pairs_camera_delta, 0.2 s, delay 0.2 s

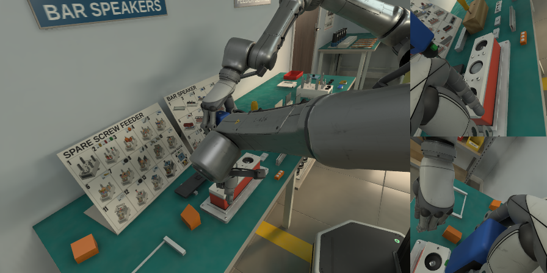R 49 -18 658, 13 88 47, -79 37 -49, 36, tips 14 24 134, 26 75 135, 7 77 135, -11 47 60. L 70 163 601, 11 86 49, -13 50 -85, 7, tips 16 -34 135, 17 -67 135, 7 -47 80, -11 -43 71. Base. Camera 565, -11 -87 -49

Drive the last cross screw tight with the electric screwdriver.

R: position x=+0 y=+1 z=+0 rotation rx=+0.0 ry=+0.0 rz=+0.1 grip=-15 thumb thumb_x=+4 thumb_y=+40 thumb_z=-15 index index_x=-3 index_y=-19 index_z=-6 middle middle_x=-1 middle_y=-20 middle_z=-8 | L: position x=+0 y=+0 z=+0 thumb thumb_x=+0 thumb_y=+0 thumb_z=+0 index index_x=+0 index_y=+1 index_z=+1 middle middle_x=+0 middle_y=+0 middle_z=+0 ring ring_x=+0 ring_y=+0 ring_z=+0 | base forward=+0 left=+0 turn_left=+0.0
